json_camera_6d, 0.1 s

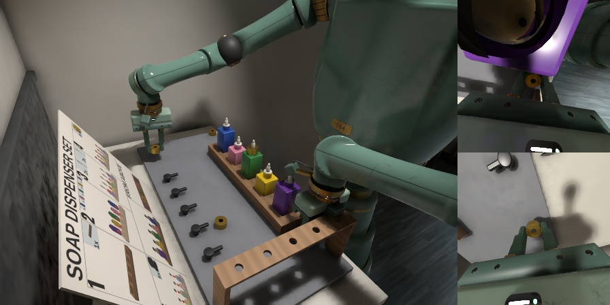R -231 -17 805, -5 84 54, -94 14 -31, 29. L 190 183 592, -5 84 54, 87 -23 43, 29. Base. Camera 493, 4 -84 -54
{"right": {"position": [-0.231, -0.017, 0.805], "rotation": [0.339, 0.525, -0.781, -0.939, 0.143, -0.312], "gripper": 0.029}, "left": {"position": [0.190, 0.183, 0.592], "rotation": [-0.482, -0.490, 0.726, 0.875, -0.226, 0.428], "gripper": 0.029}, "base": [0.000, 0.000, 0.000]}

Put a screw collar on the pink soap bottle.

{"right": {"position": [-0.197, -0.029, 0.784], "rotation": [0.413, 0.506, -0.758, -0.910, 0.190, -0.369], "gripper": 0.019}, "left": {"position": [0.190, 0.183, 0.592], "rotation": [-0.482, -0.490, 0.726, 0.875, -0.226, 0.429], "gripper": 0.000}, "base": [0.000, 0.000, 0.000]}
